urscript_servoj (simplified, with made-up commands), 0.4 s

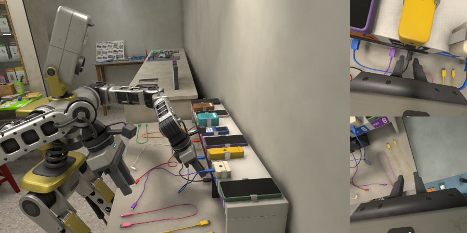R joints 132 75 -110 110 98 -86 23, 437 -343 235, 36 7 -93, 20 -98 0, 27. L joints 91 -3 -95 64 64 -83 85, 574 -44 87, 47 13 -87, 27 -96 0, 24. Torso joints 334. Base. Camera 687 -812 610, -23 90 -37, 97 23 -6
right: servoj([2.2961, 1.3018, -1.9199, 1.9191, 1.7189, -1.4950, 0.4089])
right: rq_move(193)
left: servoj([1.5798, -0.0578, -1.6514, 1.1119, 1.1086, -1.4498, 1.4916])
left: rq_move(200)
set_torso([0.334])
set_base([0.000, 0.000, 0.0000])

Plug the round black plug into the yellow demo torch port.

right: servoj([2.3090, 1.2908, -1.9102, 1.9037, 1.7331, -1.5144, 0.4058])
left: servoj([1.7100, 0.1008, -1.6025, 1.4196, 1.2480, -1.6262, 1.6737])
set_torso([0.325])
set_base([0.000, 0.000, 0.0004])
